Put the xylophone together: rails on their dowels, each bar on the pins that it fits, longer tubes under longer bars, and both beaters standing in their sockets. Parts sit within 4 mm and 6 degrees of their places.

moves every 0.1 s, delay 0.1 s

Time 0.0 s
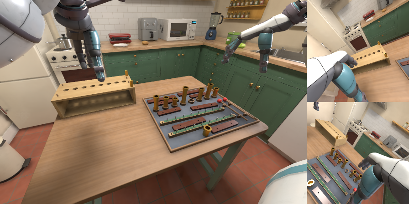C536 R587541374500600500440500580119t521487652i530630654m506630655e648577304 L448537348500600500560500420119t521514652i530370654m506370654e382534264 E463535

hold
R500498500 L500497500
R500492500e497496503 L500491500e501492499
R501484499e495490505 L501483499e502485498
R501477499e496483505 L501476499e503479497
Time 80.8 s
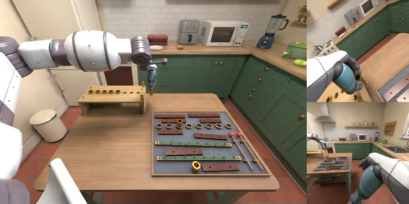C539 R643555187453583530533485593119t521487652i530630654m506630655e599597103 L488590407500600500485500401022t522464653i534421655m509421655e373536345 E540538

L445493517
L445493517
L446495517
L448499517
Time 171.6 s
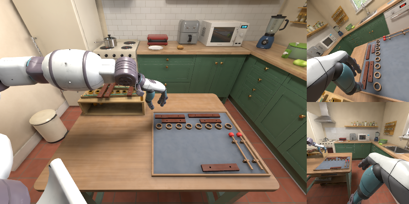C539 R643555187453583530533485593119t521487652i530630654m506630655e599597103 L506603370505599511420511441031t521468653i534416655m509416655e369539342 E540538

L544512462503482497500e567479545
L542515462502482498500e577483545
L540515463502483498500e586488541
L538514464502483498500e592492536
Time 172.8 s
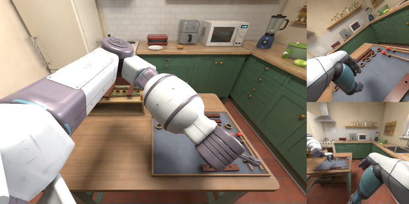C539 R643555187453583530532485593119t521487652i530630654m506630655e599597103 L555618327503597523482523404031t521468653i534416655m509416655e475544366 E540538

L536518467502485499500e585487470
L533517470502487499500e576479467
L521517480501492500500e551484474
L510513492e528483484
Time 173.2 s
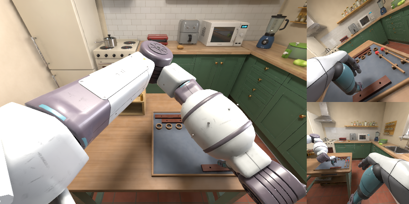C539 R643555187453583530532485593119t521487652i530630654m506630655e599597103 L567625315500597525501525403031t521468653i534416655m509416655e500540356 E540538

L502508499e513486491
L500504500e507488495
hold
L500502499
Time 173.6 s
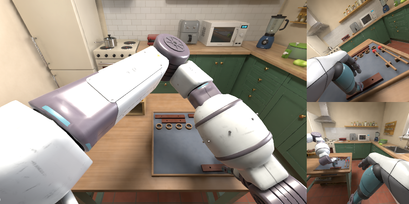C539 R643555187453583530533485593119t521487652i530630654m506630655e599598103 L570629313499597526503526403031t521468653i534416655m509416655e508534351 E540538

hold
hold
hold
L500504500
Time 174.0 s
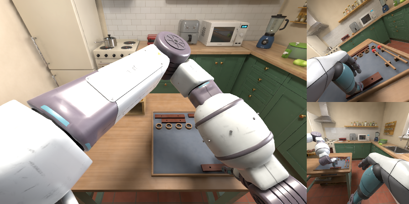C539 R643555187453583530533485593119t521487652i530630654m506630655e599597103 L570629313499597526503526403031t521468653i534416655m509416655e508534351 E540538

L500508500
L500509500
L500507501
L500504503
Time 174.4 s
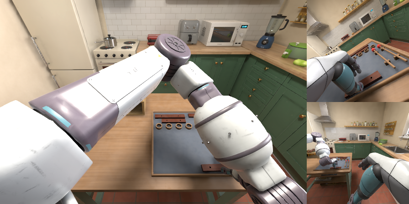C539 R643555187453583530533485593119t521487652i530630654m506630655e599597103 L570631313499597526503526403031t521468653i534416655m509416655e508535351 E540538

L500501506
L500500508
L499500508
L499500506
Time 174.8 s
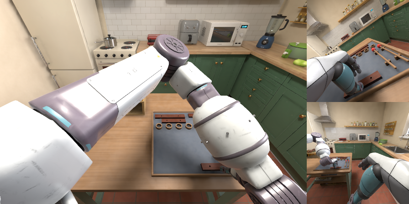C539 R643555187453583530533485593119t521487652i530630654m506630655e599597103 L570632315499597526503526403031t521468653i534416655m509416655e507536352 E540538

hold
hold
hold
L501500500498501500500t501500500
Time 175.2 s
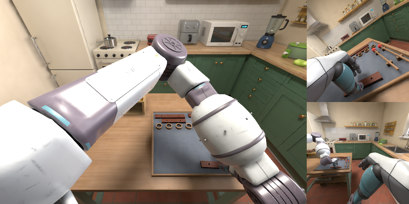C539 R643555187453583530533485593119t521487652i530630654m506630655e599597103 L569632316499597525503526403031t521468653i534416655m509416655e506535353 E540538

L501500500495501500500e492497504
L500501500493501500500
L499501500491502499500
L499501500491502500500
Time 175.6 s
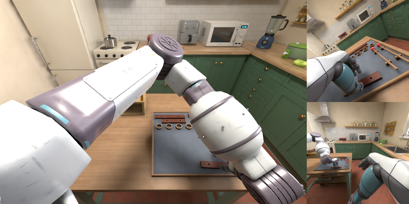C539 R643556187453583530533485593119t521487652i530630654m506630655e599598103 L570633316499598519501519402031t522468653i534416655m509416655e504535354 E540538

L500499500492502500500
L501500500493501500500
L501501500493501499500
L501502500493501499500e486499507
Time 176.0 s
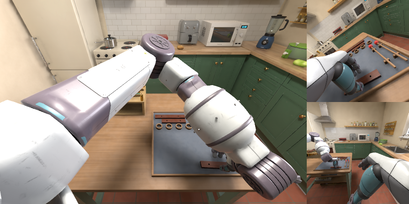C539 R643556187453583530533485593119t521487652i530630654m506630655e599598103 L570634316500600506499506400031t522468653i534416655m509416655e496536358 E540538

L500504500493502500500
L499508499
L499511499
L499508499
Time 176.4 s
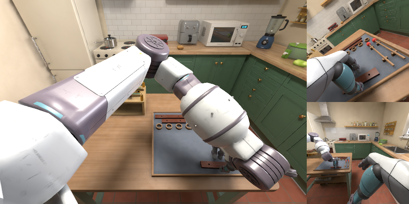C539 R643556187453583530533485593119t521487652i530630654m506630655e599598103 L570637315500600500497500400031t522468653i534416655m509416655e493537359 E540538

L500503500
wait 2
Lt500496500i500505500m500504500
Lt500493500i500509500m500508500
Lt500489500i500507500m500510500
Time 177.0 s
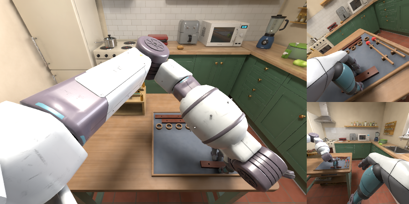C539 R643556187453583530533485593119t521487652i530630654m506630655e599598103 L570637315500600500497500400028t522467654i534418655m509418655e493538359 E540538

L500501501t500499499i500504499m500501499
Lt500494498i499504498m500502498
Lt500489497i499505498m500504497
Lt501485496i499506498m500506498
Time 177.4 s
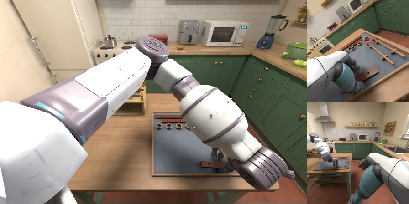C539 R643556187453583530533485593119t521487652i530630654m506630655e599598103 L570637315500600500497500400024t522466654i534422655m509421654e493538359 E540538

L500496500t501487497
L501487501t501488497m500505498
L498473502500502500500e491480503
L493460504500505500500t501489498i499505499e482469505
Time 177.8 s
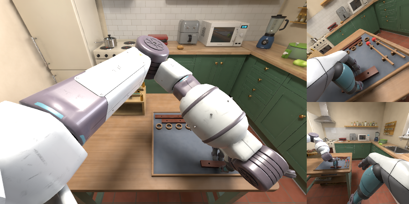C539 R643556187453583530533485593119t521487652i530630654m506630655e599598103 L570634315500600500497500400023t522465653i534422655m509421654e491534360 E540538

L483456512500508500500m499504499e464466510
L472461523500512500500t501490498e445469514
L462471531500514500500e429474515
L457482534499514500500e419485514
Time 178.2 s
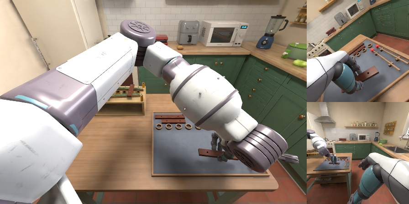C539 R643556187453583530533484593119t521487652i530630654m506630655e599598104 L562618322500600500483500401023t522465654i534421655m509421655e471522365 E540538

L456485535499514500500e414491509
L455487536500514500500e411494503
L454488535500514500500e407498497
L454485535500514500500e405502490
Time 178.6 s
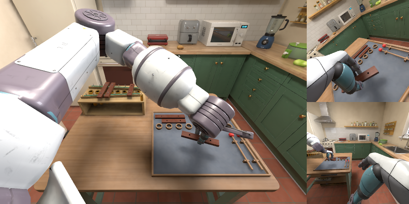C539 R643555187453583530533484593119t521487652i530630654m506630655e599598103 L543611336500600500464500407023t522465654i534421655m509421655e435519366 E540538

L455486535500514500500e407507483
L456487536500514500500e409513477
L456488537500514500500e413519471
L456486537500514500500
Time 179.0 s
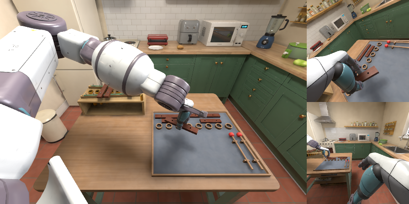C539 R643555187453583530533484593119t521487652i530630654m506630655e599597103 L525605350500600500445500416023t522465654i534421655m509421655e397523357 E540538

L456487537499514500500
L456486537500514500500
L456487537500514500500
L455489536500514500500
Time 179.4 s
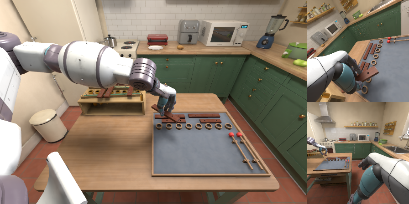C539 R643555187453583530533484593119t521487652i530630654m506630655e599598103 L507600366500600500430500429023t522465654i534421655m509421655e370535342 E540538

L455489535500514500500
L455488534500514500500
L456487534500514500500
L456488534500514500500
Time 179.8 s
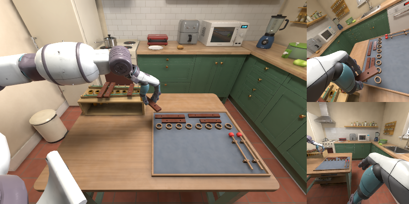C539 R643555187453583530533484593119t521487652i530630654m506630655e599598103 L491596378500600500418500442023t522465654i534421655m509421655e358543331 E540538

L456488535500514501500
L455488536500515501500
L456488536500515501500
L456488536500514501500
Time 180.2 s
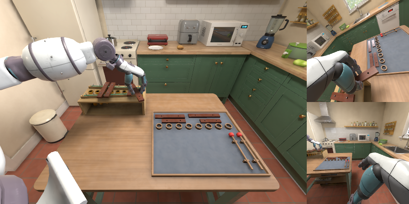C539 R643555187453583530533484593119t521487652i530630654m506630655e599598103 L472591392500600500408500460023t522465654i534421655m509421655e352548324 E540538

L456487535500514501500
L455486536500514501500
L457491535500514501500
L461501534500514501500
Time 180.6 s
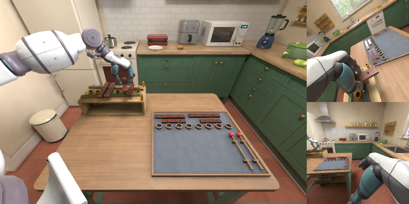C539 R643555187453583530533485593119t521487652i530630654m506630655e599598103 L451584409501600500402501482023t522465654i534421655m509421655e352547324 E540538

L468515528500512502500
L479529519500510502500
L489532509500507502500
L496525502
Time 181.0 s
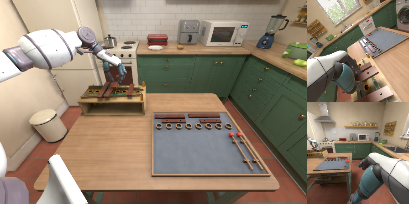C539 R643555187453583530533485593119t521487652i530630654m506630655e599597103 L440590418501600500400501497023t522465654i534421655m509421655e355545327 E540538

L499513500
L500505499
L500502499500500500500
hold
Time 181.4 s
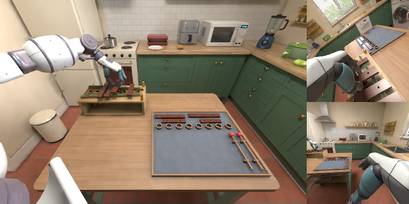C539 R643555187453583530533485593119t521487652i530630654m506630655e599597103 L439597419500600500400500500023t522465654i534421655m509421655e355545328 E540538

L500501500
L500501500
hold
hold
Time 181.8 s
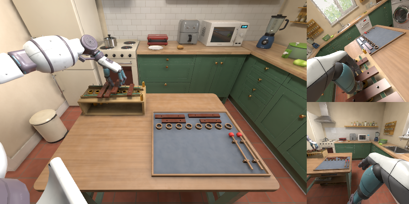C539 R643555187453583530533485593119t521487652i530630654m506630655e599597103 L439597419500600500400500500023t522465654i534421655m509421655e355545328 E540538

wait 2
L500504499500499501500
L500507499
L500509499500499501500
L500508499
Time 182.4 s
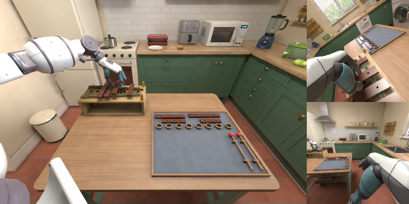C539 R643555187453583530533485593119t521487652i530630654m506630655e599597103 L439599418499600500400499499023t522465654i534421655m509421655e355545328 E540538

L500505499
L500502500
Le502503501
hold
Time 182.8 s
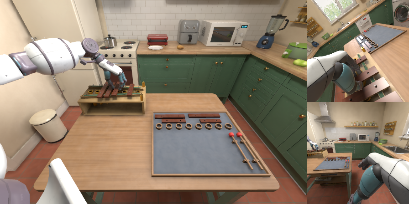C539 R643555187453583530533485593119t521487652i530630654m506630655e599598103 L439601418499600500400499498023t522465654i534421655m509421655e355545327 E540538

hold
hold
Lt500492498i500504499m500503499
Lt500497500i500501500m500501500
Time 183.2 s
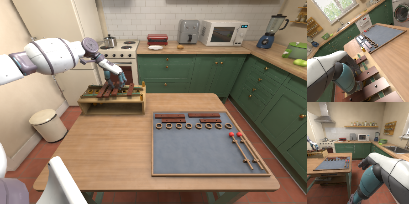C539 R643555187453583530533485593119t521487652i530630654m506630655e599597103 L439601418499600500400499498023t522465654i534421655m509421655e355545327 E540538

Lt500501500i500499500m500499500
hold
Lt500501500i500499500m500499500
Lt500501500i500498500m500499500
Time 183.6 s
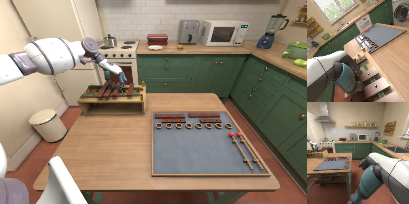C539 R643555187453583530533485593119t521487652i530630654m506630655e599597103 L439601418499600500400499498026t521466654i534420655m509420655e355545327 E540538

Lt500503500i500495500m500496500
Lt500502500
hold
Lt500501500
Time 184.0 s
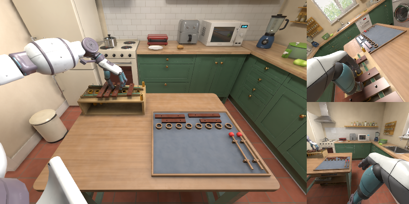C539 R643555187453583530533485593119t521487652i530630654m506630655e599597103 L439601418499600500400499498031t521467654i534415655m509416655e355545327 E540538

hold
L500499500t500502500
L500497500
L500491499
L503486497t500500499
L514484492t500499500i500501500
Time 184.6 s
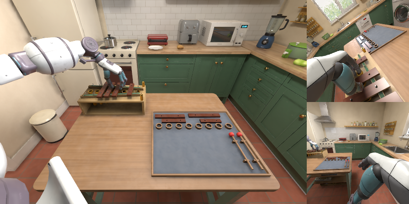C539 R643555187453583530533485593119t521487652i530630654m506630655e599597103 L439598418499600500400499498033t521469654i534415655m509416655e355545327 E540538

L527486485500500499500t500499500
L540489480500500497500
L547492476500500496500
L551495475500501495500
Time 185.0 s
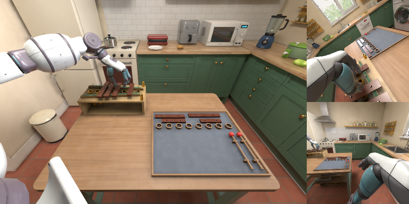C539 R643555187453583530533485593119t521487652i530630654m506630655e599597103 L451593412501600500400501498031t521468653i534416655m509416655e355544328 E540538

L551497475499501495500
L551498474499500494500
L550499473500500494500
L551501472500500494500
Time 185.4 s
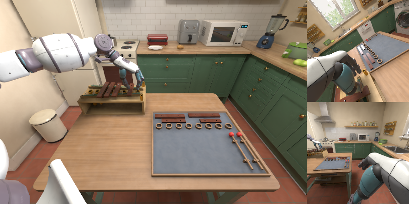C539 R643555187453583530533485593119t521487652i530630654m506630655e599597103 L470592402507600500400507499031t521468653i534416655m509416655e358543331 E540538

L552502472500500494500
L551508472500500494500e513493513
Re499499500 L548513474500501495500e514490514
L544523476500501495500
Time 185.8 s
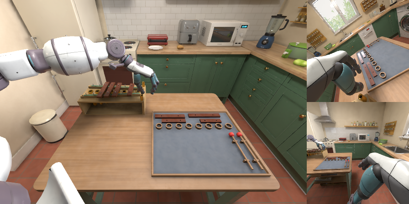C539 R643555187453583530533485593119t521487652i530630654m506630655e599597103 L491593391513599500401513499031t521468653i534416655m509416655e362541336 E540538

L543532477500500494500
L536542480501500494500
L525549487501500494500
L515552492500500494500e513504511
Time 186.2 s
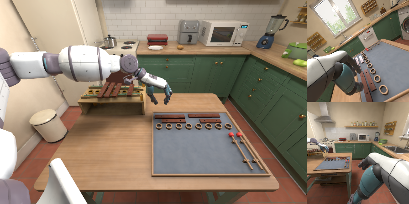C539 R643556187453583530533485593119t521487652i530630654m506630655e599597103 L509608381520598500402520499031t521468653i534416655m509416655e371540343 E540538

L507550497500500495500e512504509
L502538500
L501525501
L500512501
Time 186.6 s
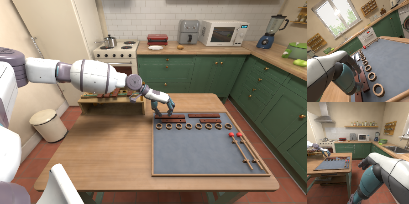C539 R643555187453583530533485593119t521487652i530630654m506630655e599597103 L513624380525597500403525499031t521468653i534416655m509416655e374541346 E540538

L500506501
hold
L500501500
hold
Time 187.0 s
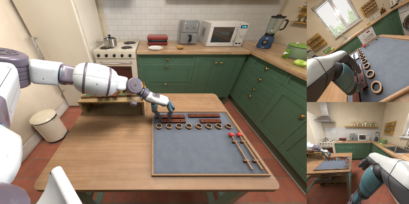C539 R643556187453583530533485593119t521487652i530630654m506630655e599598103 L513628380526597500403526499031t521468653i534416655m509416655e375541346 E540538

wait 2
L499508501
L499515501
L500517501
L501512501
